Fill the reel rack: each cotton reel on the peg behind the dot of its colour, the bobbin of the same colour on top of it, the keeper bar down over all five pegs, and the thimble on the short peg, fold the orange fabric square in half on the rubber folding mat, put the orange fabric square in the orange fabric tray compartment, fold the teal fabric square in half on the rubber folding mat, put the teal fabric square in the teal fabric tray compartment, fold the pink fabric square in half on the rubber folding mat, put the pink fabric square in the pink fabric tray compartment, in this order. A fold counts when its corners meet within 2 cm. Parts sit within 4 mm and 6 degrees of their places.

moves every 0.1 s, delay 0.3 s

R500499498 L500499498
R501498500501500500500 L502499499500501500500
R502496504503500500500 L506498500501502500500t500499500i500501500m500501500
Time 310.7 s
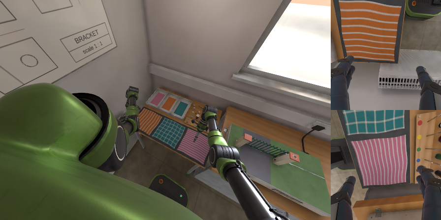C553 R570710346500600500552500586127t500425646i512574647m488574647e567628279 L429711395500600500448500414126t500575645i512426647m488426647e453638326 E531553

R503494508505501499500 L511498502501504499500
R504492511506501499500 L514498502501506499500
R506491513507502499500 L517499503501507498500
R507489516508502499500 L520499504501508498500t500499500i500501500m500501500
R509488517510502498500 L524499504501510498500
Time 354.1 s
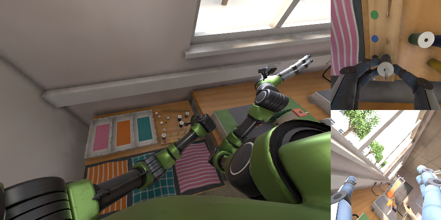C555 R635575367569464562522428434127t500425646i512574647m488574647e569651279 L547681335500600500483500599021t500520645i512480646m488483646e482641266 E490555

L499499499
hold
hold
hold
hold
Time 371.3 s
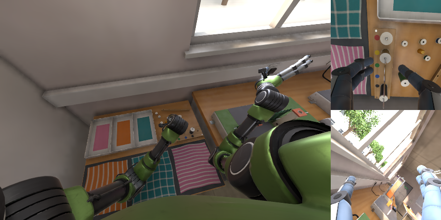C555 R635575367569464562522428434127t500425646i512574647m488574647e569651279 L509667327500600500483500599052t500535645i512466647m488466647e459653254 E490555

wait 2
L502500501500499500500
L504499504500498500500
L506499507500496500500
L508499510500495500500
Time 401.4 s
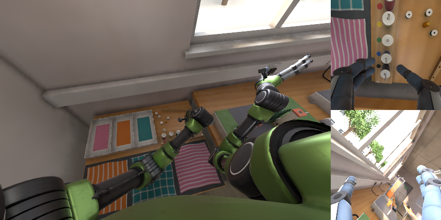C555 R635575367569464562522428434127t500425646i512574647m488574647e569651279 L534666333494600495483504598044t500531645i512470647m488470647e479643267 E490555

L487501513500499500500
L485502516500496500500t500496500i500503500m500502500
L483502518501492499500t500498500i500501500m500501500
L482502519501489499500t500497500i500503500m500503500
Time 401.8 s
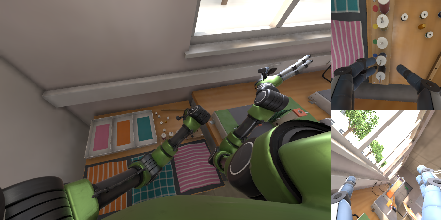C555 R635575367569464562522428434127t500425646i512574647m488574647e569651279 L531666337494600495482504598044t500531645i512470647m488471647e478643268 E490555

L481502520501488499500t500500501i500501500m500501500
L482502520501487499500
L481502519501485499500t500499500
L482502519501484499500t500499500
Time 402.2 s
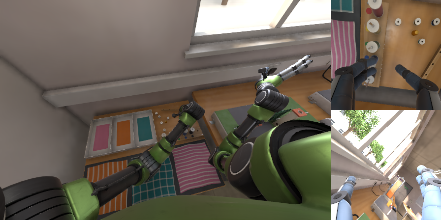C555 R635575367569464562522428434127t500425646i512574647m488574647e569651279 L525667343495600495473504596039t500529645i512472647m488473647e476642270 E490555

L481502519501484499500
L482502519502484499500t500496499i500503500m500503500
L482502519502483499500t500499500i500501500m500501500
L482502519501483499500t500496499i500503499m500503499
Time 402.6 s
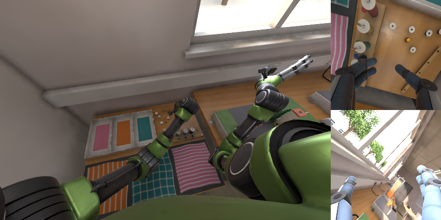C555 R635575366569464562522428434127t500425646i512574647m488574647e569651279 L518668351498600495454503589038t500528646i512473647m488473647e475640275 E490555

L482502519501483499500t500500501i500501500m500501500
L482502519501484499500t500497499i500503499m500503499
L482504519501485499500t500500501i500501500m500501500
L483508518501486499500t500497499i500501500m500501500
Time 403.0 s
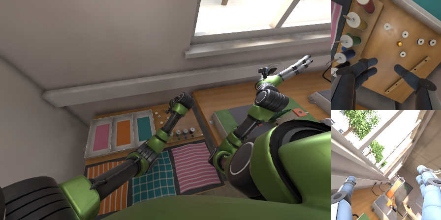C555 R635575366569464562522428434127t500425646i512574647m488574647e569651279 L512669358500600496436503577033t500525645i512475646m488475646e474638280 E490555

L484511516501487499500t500500501
L487517512501489500500t500497499i500501500m500501500
L490520509501491500500t500500501
L494523505t500497499i500501500m500501500
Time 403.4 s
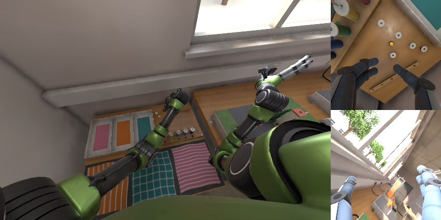C555 R635575366569464562522428434127t500425646i512574647m488574647e569651279 L506672365502600497424503564030t500524645i512476646m488476646e473636284 E490555

L496524503t500501500
L498524500i500501501m500501501
L499522499
L500518498
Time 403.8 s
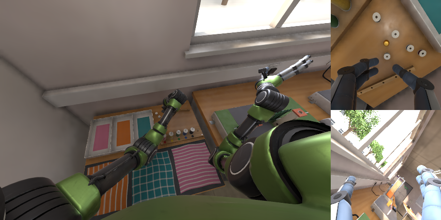C555 R635575366569464562522428434127t500425646i512574647m488574647e569651279 L504679368502600498419503558028t500522645i512477646m488477646e472635286 E490555

L500515498t500499500i500501500m500501500
L499511499
L499508499
hold
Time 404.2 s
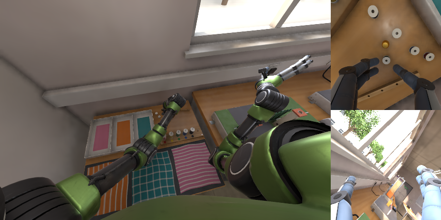C555 R635575366569464562522428434127t500425646i512574647m488574647e569651279 L504687368502600498419503558028t500523645i512478647m488478647e472636285 E490555

L499502499
L499500499
hold
hold
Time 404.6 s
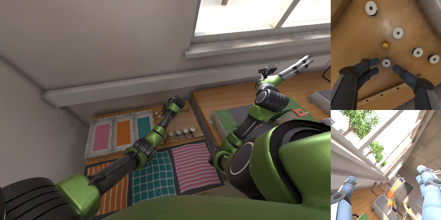C555 R635575366569464562522428434127t500425646i512574647m488574647e569651279 L504690368502600498419503558027t500522645i512478647m488478647e472636285 E490555

L499500499
L498502499
L498504499
L498505499
L499506499
L499505499
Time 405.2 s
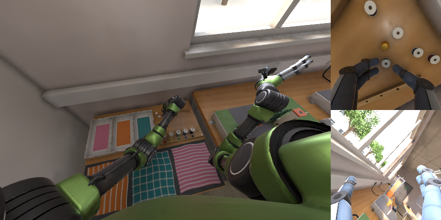C555 R635575366569464562522428434127t500425646i512574647m488574647e569651279 L504691368502600498419503558027t500522645i512478647m488478647e472636285 E490555

L499504499
L499503499
hold
L499501498
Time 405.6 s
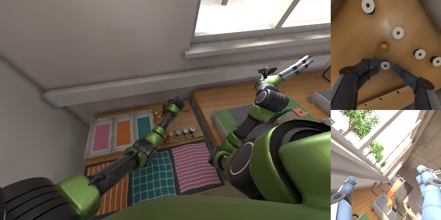C555 R635575366569464562522428434127t500425646i512574647m488574647e569651279 L503693368502600498419503558027t500522645i512478647m488478647e472636285 E490555

L500501498
L500502499t500501501
L499499499
hold
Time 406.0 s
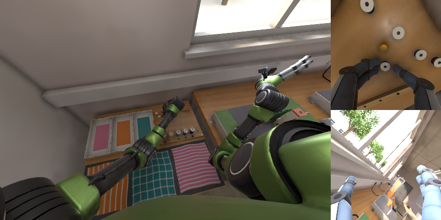C555 R635575366569464562522428434127t500425646i512574647m488574647e569651279 L503693368502600498419503558027t500522645i512478647m488478647e471636285 E490555

Lt500501500
hold
hold
hold
Li500501500m500501500
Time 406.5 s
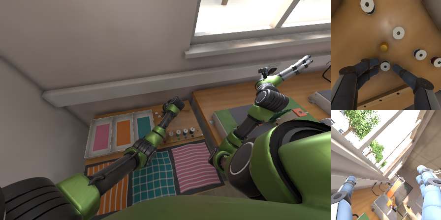C555 R635575367569464562522428434127t500425646i512574647m488574647e569651279 L503693368502600498419502558027t500522645i512478647m488478647e471636285 E490555

L500500499501500501500t500498499i500502499m500502499
L500500499502500501500t500495499i500505499m500505499
L500500499502500501500t500492497i500507498m500507498
Lt500492497i500506498m500507498
Lt500493498i500506498m500506498
Lt500505503i500497502m500501502
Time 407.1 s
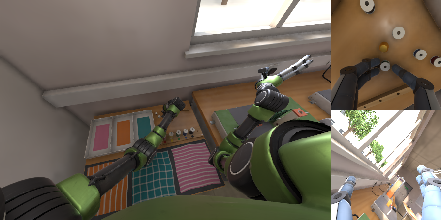C555 R635575366569464562522428434127t500425646i512574647m488574647e569651279 L503694368501600500419501558019t500518644i512482646m488482646e472637284 E490555

Lt500506503m500496502
Lt500501500i500500501m500499500
Lt500493498i500506498m500504498
Lt500491497i500508498m500507498
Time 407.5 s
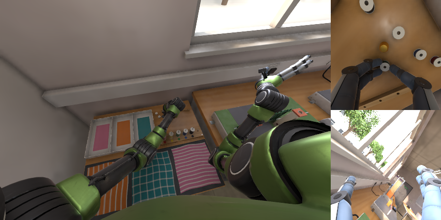C555 R635575366569464562522428434127t500425646i512574647m488574647e569651279 L503694368501600500419500558016t500517644i512483646m488486646e472637284 E490555

Lt500493498i500506498
hold
Lt500494498i500506498m500504499
hold
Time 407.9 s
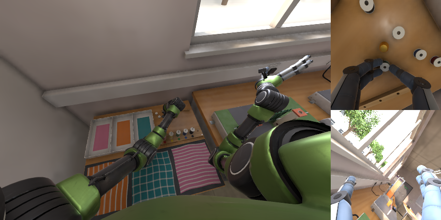C555 R635575366569464562522428434127t500425646i512574647m488574647e569651279 L503694368501600500419500558011t500515644i512485646m488487645e472637284 E490555

hold
L499498499
L499496499
L499493498
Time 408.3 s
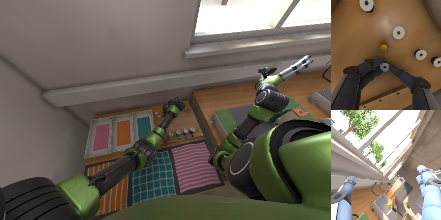C555 R635575366569464562522428434127t500425646i512574647m488574647e569651279 L503694368501600500419500558011t500514644i512486646m488487645e472637284 E490555

L499490498
L499487498
L499484499
L500485499
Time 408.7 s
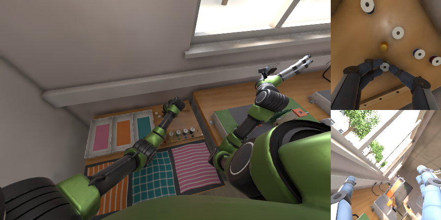C555 R635575366569464562522428434127t500425646i512574647m488574647e569651279 L503692368501600500419500558011t500514644i512486646m488487645e472637284 E490555

L500487499
L500491499
hold
L499498499
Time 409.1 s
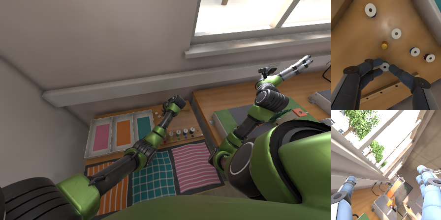C555 R635575366569464562522428434127t500425646i512574647m488574647e569651279 L504687368501600500419500558011t500514644i512486646m488487645e472637284 E490555

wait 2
L499497499
L499494499
L499490499
L499487499m500505498
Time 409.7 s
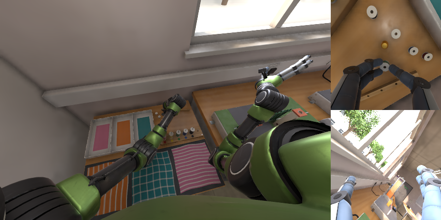C555 R635575366569464562522428434127t500425646i512574647m488574647e569651279 L503686368501600500419500558011t500514644i512486646m488487645e472637284 E490555

L499484499
L499481499
L499477498500501500500
L499475498500503500500
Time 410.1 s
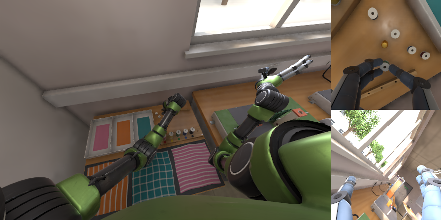C555 R635575366569464562522428434127t500425646i512574647m488574647e569651279 L503683368501600500419500558011t500514644i512486646m488487645e472637284 E490555

L500474497500506500500
L501474495500508500500
L503475491500510501500
L505478488500512501500
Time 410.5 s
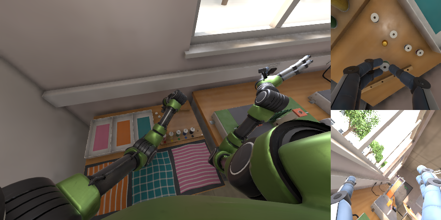C555 R635575366569464562522428434127t500425646i512574647m488574647e569651279 L503675368501600500420500560011t500514644i512486646m488487645e472636285 E490555

L507482483500513500500
L508487480500514500500
L509491477500515500500
L510495476500515500500t500498500i500503499m500503499
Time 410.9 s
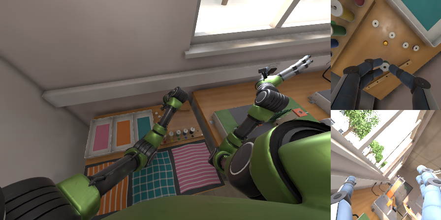C555 R635575366569464562522428434127t500425646i512574647m488574647e569651279 L505666365500600500428500570011t500514644i512486646m488488645e472637282 E490555

L511497475500515500500
L510499475500515500500
L510500475500516500500t500496499
L510500475500516500500
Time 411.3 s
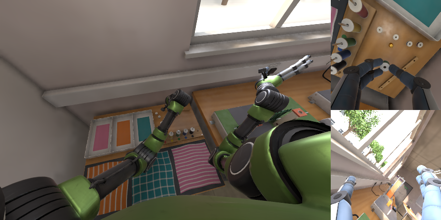C555 R635575366569464562522428434127t500425646i512574647m488574647e569651279 L508663358500600500440500580011t500515644i512486646m488487645e472640278 E490555

L510500475500515500500
L510499476500514500500
L509500475500513500500
L510499476500512500500
